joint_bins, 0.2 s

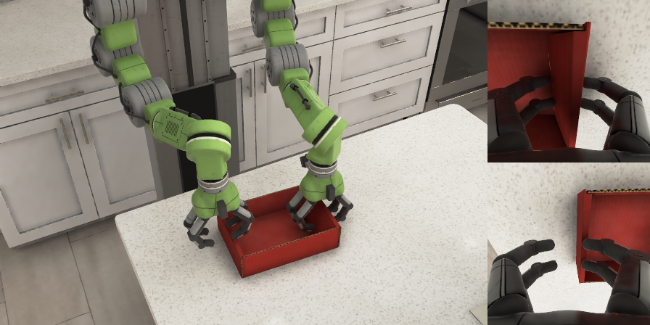R joints -7 -20 79 52 57 -142 -23, 484 -142 63, 2 2 -100, 7 100 2, 37, tips 18 -26 131, 18 27 130, -18 27 130, -18 -26 130. L joints -14 -19 79 41 41 -120 -39, 498 94 11, 6 -2 -100, 7 100 -1, 40, tips 18 24 131, 18 -33 133, -18 -28 131, -18 24 130. Torso joints 780. Base. Camera 1230 -398 923, -71 30 -64, 41 91 -3

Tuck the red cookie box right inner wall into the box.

128 128 128 128 128 128 128 93 128 128 128 128 128 128 128 127 129 128 128 128 128 127 128 129 126 129 128 77 128 128 128 128 128 128 128 127 128 128 127 128 128 128 128 128
